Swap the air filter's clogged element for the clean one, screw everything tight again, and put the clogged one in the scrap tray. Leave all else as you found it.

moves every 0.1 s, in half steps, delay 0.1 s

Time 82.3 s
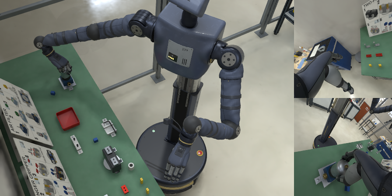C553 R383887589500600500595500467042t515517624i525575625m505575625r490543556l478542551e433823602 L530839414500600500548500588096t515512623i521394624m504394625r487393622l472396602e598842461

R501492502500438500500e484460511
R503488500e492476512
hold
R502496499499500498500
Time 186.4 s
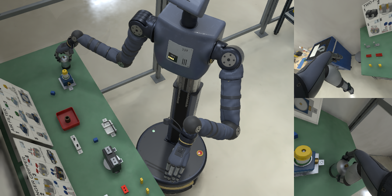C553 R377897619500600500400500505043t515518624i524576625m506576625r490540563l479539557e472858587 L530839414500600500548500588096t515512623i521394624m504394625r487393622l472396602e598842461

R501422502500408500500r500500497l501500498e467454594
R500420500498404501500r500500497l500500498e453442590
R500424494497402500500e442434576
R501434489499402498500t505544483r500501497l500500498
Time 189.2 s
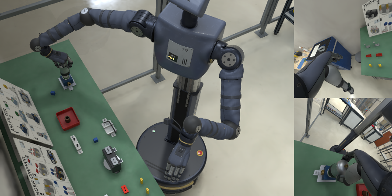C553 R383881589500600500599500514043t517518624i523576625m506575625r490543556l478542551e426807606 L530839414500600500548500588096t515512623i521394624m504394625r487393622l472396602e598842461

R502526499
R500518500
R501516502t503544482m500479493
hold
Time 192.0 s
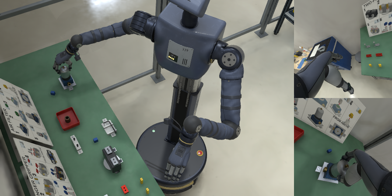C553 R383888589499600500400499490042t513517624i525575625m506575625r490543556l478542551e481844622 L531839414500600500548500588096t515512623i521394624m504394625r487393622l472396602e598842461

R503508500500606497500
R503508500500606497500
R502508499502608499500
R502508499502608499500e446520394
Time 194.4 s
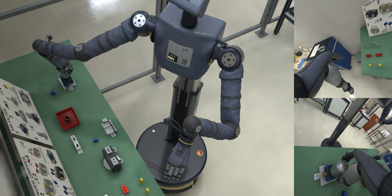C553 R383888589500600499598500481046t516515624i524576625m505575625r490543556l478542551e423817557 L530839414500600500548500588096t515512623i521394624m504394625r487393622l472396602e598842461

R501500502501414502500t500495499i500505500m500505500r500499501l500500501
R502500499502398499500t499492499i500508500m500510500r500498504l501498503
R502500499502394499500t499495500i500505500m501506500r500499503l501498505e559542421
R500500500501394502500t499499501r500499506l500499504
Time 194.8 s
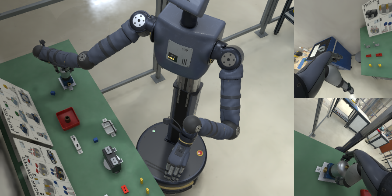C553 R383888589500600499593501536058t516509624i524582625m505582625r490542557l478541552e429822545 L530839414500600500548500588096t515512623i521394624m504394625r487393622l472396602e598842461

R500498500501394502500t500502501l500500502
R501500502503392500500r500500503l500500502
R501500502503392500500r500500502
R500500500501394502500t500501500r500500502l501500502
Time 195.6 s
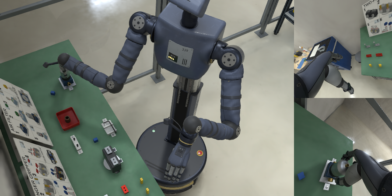C553 R383888588501600500459501591060t515509625i524584625m506585625r490541565l479540558e463843527 L531839414500600500548500588096t515512623i521394624m504394625r487393622l472396602e598842461

R500498503500394503500
R500500503498394501500
R500500503498394501500
R498498501497392503500
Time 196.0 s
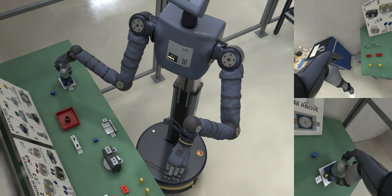C553 R383888589501600501406501534060t515509625i524584625m506585625r490540566l478540559e473855543 L531839414500600500548500588096t515512623i521394624m504394625r487393622l472396602e598842461

R498498501496392501500
R500498503497392500500e475502621
R500498503497394500500
R500498500497394500500
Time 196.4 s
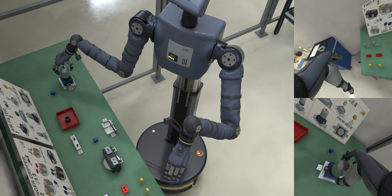C553 R383888589501600501411501455060t515509625i524584625m506585625r490540566l478540559e472860571 L531839414500600500548500588096t515512623i521394624m504394625r487393622l472396602e598842461

R500498500497392500500e442464592
R500496503497394500500
R498496501497394500500e433442579
R500496500497392500500e432424590
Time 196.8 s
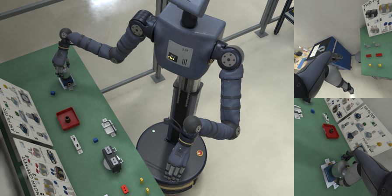C553 R383888589500600501481501402060t515509625i524584625m506585625r490540566l478540559e456849595 L530839414500600500548500588096t515512623i521394624m504394625r487393622l472396602e598842461

R500496500497394500500e429408587
R501498502499398498500e424402562
R503500503499398498500e423408524
R501498504499398498500
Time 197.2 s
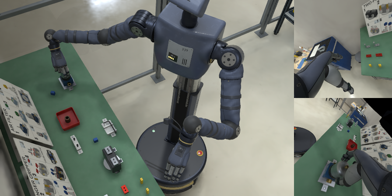C553 R383888588499600500549501413060t515509625i524584625m506585625r490540566l478540559e444834607 L530839414500600500548500588096t515512623i521394624m504394625r487393622l472396602e598842461

R498496501500398500500
R500496500500396500500
R500496500500400500500e469466485
R500498503499434498500
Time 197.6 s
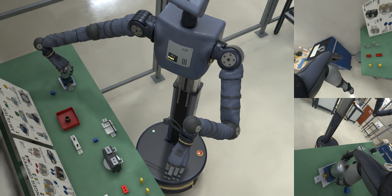C553 R383888589500600500599500484060t515509625i524584625m506585625r490540566l478540559e431821602 L530839414500600500548500588096t515512623i521394624m504394625r487393622l472396602e598842461

hold
hold
R500500500500500500500
Rt500503500i500496500m500497500
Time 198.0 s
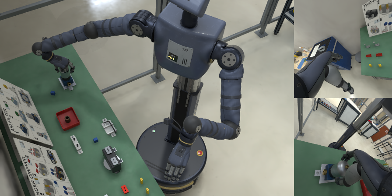C553 R383888589500600500600500503060t515509625i524584625m506585625r490540566l478540559e430820602 L530839414500600500548500588096t515512623i521394624m504394625r487393622l472396602e598842461

R502500499t500511500i500488500m500488500e498494507
R502500499500502500500t500511500i500487500m500488500e498490507
R500498500500504500500t500511500i500489500m500488500e498492504
R500498500500504500500t501514498i499496499m500497498r500500499e500492503
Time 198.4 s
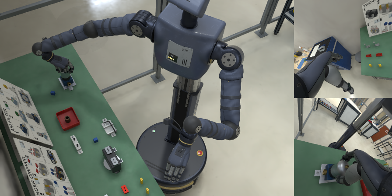C553 R383888589500600500600500503046t515514625i525575626m506575626r490540566l478540559e430818603 L530839414500600500548500588096t515512623i521394624m504394625r487393622l472396602e598842461

R500500500500508500500t503531492i498488497m499489495r500500497l501500498e498492504
R500500500500518500500t505545484i497480494m499482492e500492506
R502498499500552500500r500500497l501500497
R503498500500586500500t505545483i497475493m500478492r500500497e519502531
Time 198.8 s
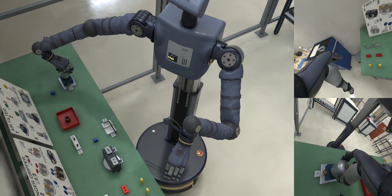C553 R383888589500600500600500490043t515517624i524576625m506575625r490540563l479540557e430817604 L530839414500600500548500588096t515512623i521394624m504394625r487393622l472396602e598842461

R504498499500602500500l501500498
R504500499500606500500r500500497l500500498
R504500499498606501500
R503500500498606501500i497476494r500501497l500500498
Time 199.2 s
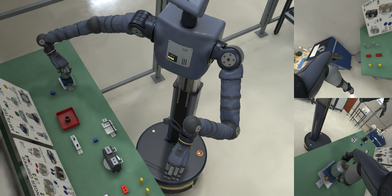C553 R383888589500600501572500431043t514516625i524575625m507575625r490540561l479540555e436819613 L530839414500600500548500588096t515512623i521394624m504394625r487393622l472396602e598842461

R503498500500606500500
R503500500500606500500r500501498l500501498
R503500500498606501500e602548533
R503500500498606501500t508546482r500501499
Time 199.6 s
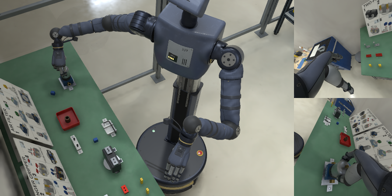C553 R383888589501600501500501400043t513516625i524575625m507575625r490541558l478540553e455828625 L530839414500600500548500588096t515512623i521394624m504394625r487393622l472396602e598842461

R503500500501604502500
R503500500501602502500i497476493r500501499l500501499e579536500
R504500499500600503500
R504500499500600500500e557560453
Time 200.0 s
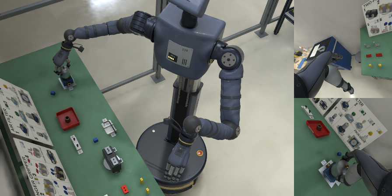C553 R383888589501600500429501430043t514517624i524575625m507575625r490542557l478541552e474836628 L530839414500600500548500588096t515512623i521394624m504394625r487393622l472396602e598842461

R504500499500602500500t508545483i497475493r499502499
R504500499501606502500
R503500497503606500500
R503500497502606499500
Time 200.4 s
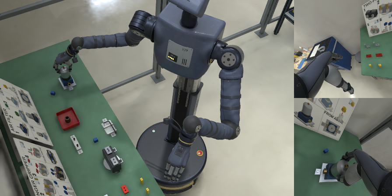C553 R383888589500600499400500500043t515517624i524576626m507576625r490543556l478542551e483850614 L530839414500600500548500588096t515512623i521394624m504394625r487393622l472396602e598842461

R503500497502606499500
R503500497502608499500
R503500497502608499500
R502500499502606499500e431494401
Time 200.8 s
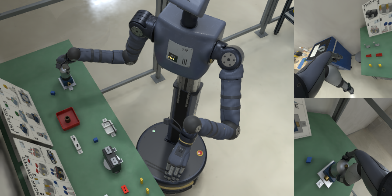C553 R383888589499600499431500572043t517517625i524576626m507575625r489543555l478542551e478860588 L530839414500600500548500588096t515512623i521394624m504394625r487393622l472396602e598842461

R502500499502606499500
R500500500502606499500e416466406
R498500501500606497500e410448385
R498500501500606497500t503545483m499479493e401424382
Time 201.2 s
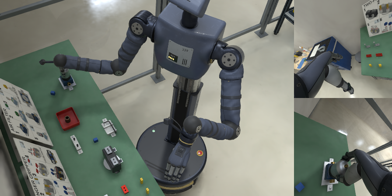C553 R383888589499600500504500600043t517517625i524576625m507575625r489543555l478542551e462856566 L531839414500600500548500588096t515512623i521394624m504394625r487393622l472396602e598842461

R500498500502606499500e395404405
R500498500502606499500e394390444
R501500502499606498500e396386484
R501500502499606498500e408394521
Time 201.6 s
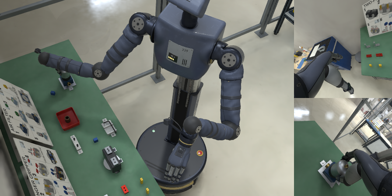C553 R383888589499600500575500566043t515517625i524575625m506575625r489543555l478542551e440836546 L530839413500600500548500588096t515512623i521394624m504394625r487393622l472396602e598842461

R501500502500604500500e423412548
R501500502500602500500
R501500502500574500500
R501500502500532500500
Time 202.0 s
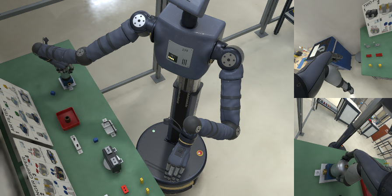C553 R383888589500600500600500493043t514517624i524575625m506574625r489543555l478542551e424818555 L530839414500600500548500588096t515512623i521394624m504394625r487393622l472396602e598842461

hold
R503500503500500500500
hold
Rt506542486i498478494m499481494
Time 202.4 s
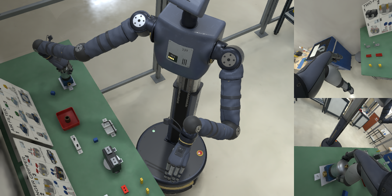C553 R383888589500600500598500479043t514517624i524575625m506574625r489543555l478542551e423817557 L530839414500600500548500588096t515512623i521394624m504394625r487393622l472396602e598842461

Rt503520496i499490498m500491498e497494497
Rt500499500i500501500m501500500
R501498502500496500500t500499500i500502500m501502500
R501498502500490500500t500498500i500503500m500503500e498492491
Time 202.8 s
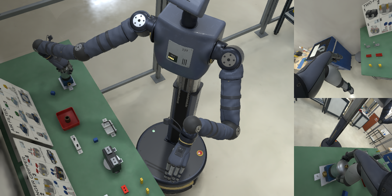C553 R383888589500600500598500479045t514515624i524576625m506575625r489543555l478542551e422816557 L530839414500600500548500588096t515512623i521394624m504394625r487393622l472396602e598842461

R501500502500462500500t500498500i500504500m500504500e508500472
R500500500501422502500t501492499i500509500m500509500r500499502l500499501
R502500499501400502500t501493499i500506500r500498506l501498505
R502500496502394499500t501497500m500504500r500499504l501499503e555538413
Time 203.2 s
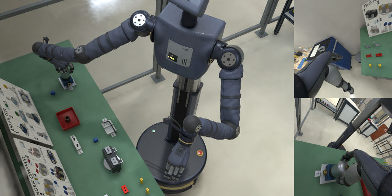C553 R383888590499600500599501510055t514511624i524581625m506581625r490543556l478542551e425817551 L530839414500600500548500588096t515512623i521394624m504394625r487393622l472396602e598842461

R500498497502392499500t500501500r501497504l501498503
R500498500500394500500r501498504l501499504
R501500502501394502500t500502500
R500500500501392502500r500500502
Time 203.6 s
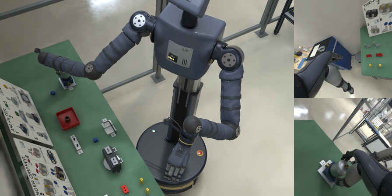C553 R383888589500600499561501579062t515508624i524585625m506585625r490540562l479539556e439826533 L530839414500600500548500588096t515512623i521394624m504394625r487393622l472396602e598842461

R500500500501392502500r499500502l500500502
R502500499501394502500e584548478
R500500500501394502500
R498498501501394502500r500501501
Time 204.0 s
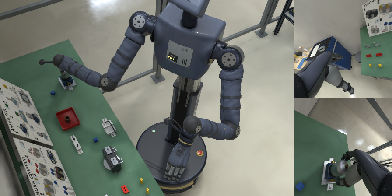C553 R383888589501600499485501599060t515509624i524585625m506585625r490540565l479539559e457837524 L530839414500600500548500588096t515512623i521394624m504394625r487393622l472396602e598842461

R500498503501394502500e559562544
R500500503500394503500
R500500503500394503500
R498498501498392501500
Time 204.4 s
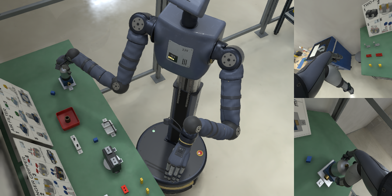C553 R383888589501600501418501558060t515509624i524585625m506585625r490540566l479539560e470849533 L530839414500600500548500588096t515512623i521394624m504394625r487393622l472396602e598842461

R500498500496392501500
R500498500496392501500
R498500501498392501500e482510623
R498498501498392501500
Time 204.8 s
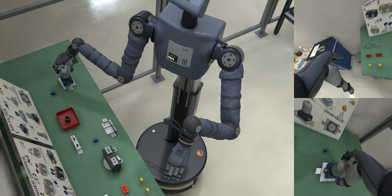C553 R383888589501600501402501480060t515509624i524585625m506585625r490540566l479539560e473859560 L530839414500600500548500588096t515512623i521394624m504394625r487393622l472396602e598842461

R500498500497394500500
R500498500496394498500e446470597
R500498500496392498500
R499496498497392500500e437446586
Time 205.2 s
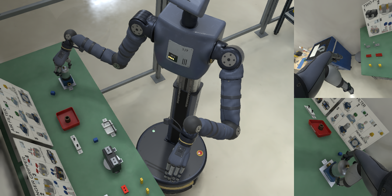C553 R383888589500600501447501415060t515509624i524585625m506585625r490540566l479539560e464856583 L531839414500600500548500588096t515512623i521394624m504394625r487393622l472396602e598842461

R500496500497394500500e440430599
R501498502497394500500e436414600
R503498503499396498500e428404575
R501498502499398498500e422404538
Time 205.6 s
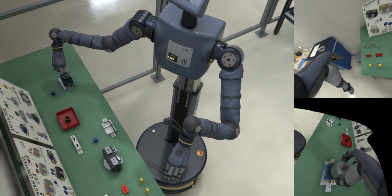C553 R383888589499600501526501403060t515509624i524585625m506585625r490540566l479539560e450841603 L530839414500600500548500588096t515512623i521394624m504394625r487393622l472396602e598842461

R501500502499398498500
R501498502499396498500
R500496500499396498500
R498496501500396500500e466462482
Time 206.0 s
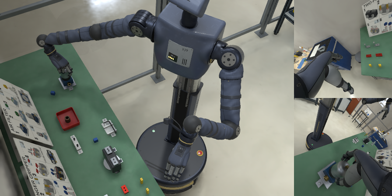C553 R383888589500600500591500459060t515509624i524585625m506585625r490540566l479539560e433824602 L530839414500600500548500588096t515512623i521394624m504394625r487393622l472396602e598842461

R501498502500422500500
R503498503500466500500e489486502
hold
hold
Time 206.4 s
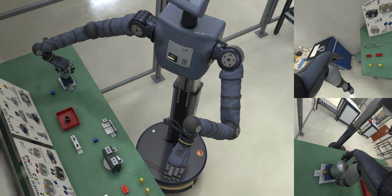C553 R383888589500600500600500504060t515509624i524585625m506585625r490540566l479539560e430820602 L530839414500600500548500588096t515512623i521394624m504394625r487393622l472396602e598842461

Rt500501500i500499500m500499500
Rt500510500i500491500m500491500
R502500499500502500500t500513500i500488500m500488500e496494501
Rt500512500i500488500m500488500e494492502
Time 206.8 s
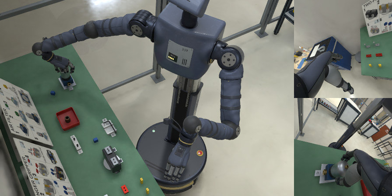C553 R383888589500600500600500503055t515512624i524582625m506582625r490540566l479539560e430820602 L530839414500600500548500588096t515512623i521394624m504394625r487393622l472396602e598842461

R501500502500504500500t500503500i499500500m500500499
R500500500500510500500t501521496i498494498m500494497r500500498l500501498e497492503
R500502500500522500500t503537489i498485496m499486494r500500497l501500497e497490505
R500500500500554500500t505544485i498480495m499481494r500500497l501500497
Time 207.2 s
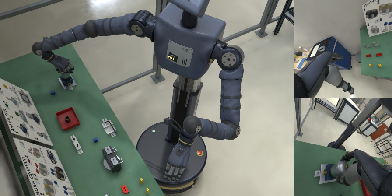C553 R383888589500600500600500499046t514515624i524576625m506576625r490540566l479539559e429818603 L530839414500600500548500588096t515512623i521394624m504394625r487393622l472396602e598842461

R503500500500590500500r500500497l501501497
R504500499499604498500t505544484i497476494m500478493r500500497l501500497e537512550
R504502499497606500500r500500497l500500498
R504502499498608501500t506545483i497477494r500500497l500500498
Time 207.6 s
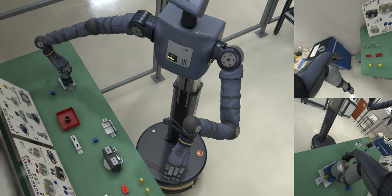C553 R383888589500600500583500444043t514517624i524575625m506575624r490540561l479540555e433819609 L530839414500600500548500588096t515512623i521394624m504394625r487393622l472396602e598842461

R503502500500610500500
R503502500500608500500r500501497l500501498
R503502500500608500500
R503502500498608501500e604550529
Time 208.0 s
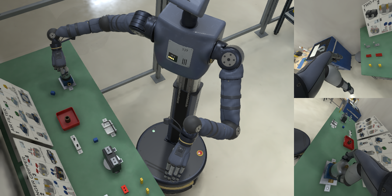C553 R383888589500600501516501401043t513517624i524574625m506575625r490540558l479540553e451826623 L530839414500600500548500588096t515512623i521394624m504394625r487393622l472396602e598842461

R503502500498608501500r500501499l500501499
R503502500500604500500
R503502500500600500500e574538494
R503502500501600502500t508545483r499501499
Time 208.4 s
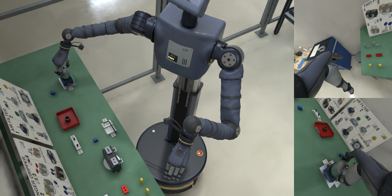C553 R383888589501600500432501426043t513517624i524575625m506576625r490542557l478541551e475837627 L530839414500600500548500588096t515512623i521394624m504394625r487393622l472396602e598842461

R504502499501602502500e555564445
R504502499501604502500
R503502497500606500500
R503502497500608500500
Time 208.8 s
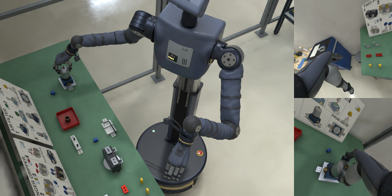C553 R383888589500600500401500485043t514518624i524576625m506576625r490542556l478542551e482848617 L530839414500600500548500588096t515512623i521394624m504394625r487393622l472396602e598842461

R502502499502610499500
R502502499502610499500
R502502499502608499500
R502502499502608499500
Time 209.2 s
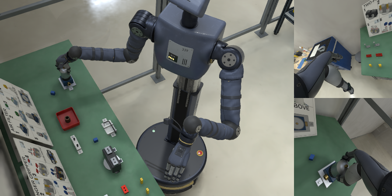C553 R383888589500600499422500562043t516517624i524576625m506575625r490542556l478542551e479859591 L531839414500600500548500588096t515512623i521394624m504394625r487393622l472396602e598842461

R502502499502608499500e425486403
R500502500502608499500
R500500500502608499500e411458400
R500500500500592497500e420450397
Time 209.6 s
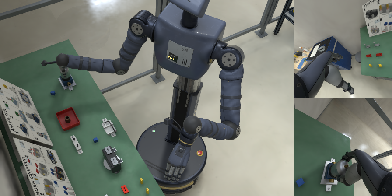C553 R383888589499600499492501600043t516517624i524576625m506575625r490542556l478542551e465857569 L531839414500600500548500588096t515512623i521394624m504394625r487393622l472396602e598842461

R500502500500570497500e435450421
R500500500502558499500e443450443
R500500500502554499500e445448457
R500500500499552498500t504545483m500480493r500501500e446446467
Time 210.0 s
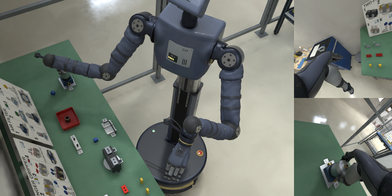C553 R383888589499600500553500585043t516517624i524576625m505575625r490542556l478542551e447843549 L531839414500600500548500588096t515512623i521394624m504394625r487393622l472396602e598842461

R501500502500552500500e446444477
R501500502500554500500e447442490
R503500500500554500500e446444499
R503500500500554500500e448446507
